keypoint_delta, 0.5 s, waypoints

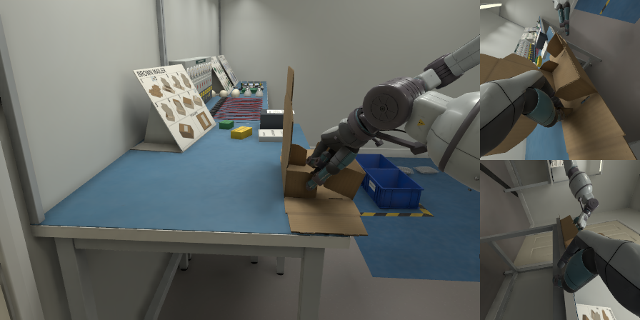R 317 354 1058, -78 61 -15, -8 -34 -94, 9, tips 22 37 153, 24 79 155, 8 55 93. L 164 289 690, -53 84 -2, 5 1 -100, 0, tips 20 -50 152, 25 -66 154, 9 -56 78. Base. Camera 332, 0 32 95, 100 0 0

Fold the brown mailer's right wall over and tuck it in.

R462480505502503499502498491t500499500i500500500m499500500 L497511500503501495502502504t505474489i505525489m500500500 B500500500
